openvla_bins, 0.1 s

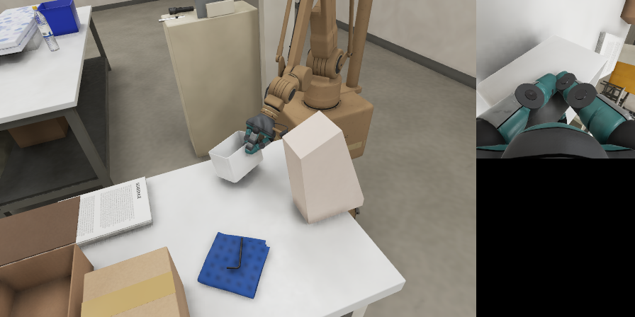R 40 -33 997, -48 87 8, -86 -44 -27, 0, tips 0 -7 118, 9 5 119, -12 7 121. Camera 737, -9 -76 -64

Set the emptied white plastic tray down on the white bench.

129 133 131 128 128 128 7 128 128 128 128 128 128 128 128 128
